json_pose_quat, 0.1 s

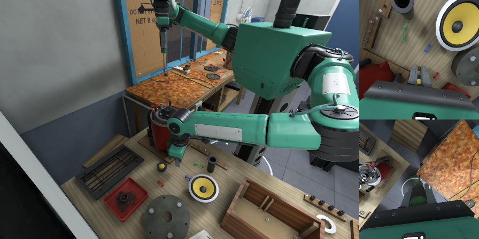R 499 -296 401, 0 0 -100, -26 -97 0, 29. L 631 155 66, 1 0 -100, 70 72 1, 9. Base. Camera 837 516 602, -39 -69 -61, -88 46 4
{"right": {"position": [0.499, -0.296, 0.401], "rotation": [0.002, 0.992, -0.129, -0.001], "gripper": 0.029}, "left": {"position": [0.631, 0.155, 0.066], "rotation": [0.003, 0.377, 0.926, 0.002], "gripper": 0.009}, "base": [0.000, 0.000, 0.000]}

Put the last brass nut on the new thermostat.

{"right": {"position": [0.499, -0.296, 0.402], "gripper": 0.000}, "left": {"position": [0.629, 0.155, 0.118], "rotation": [0.000, 0.262, 0.965, -0.001], "gripper": 0.000}}
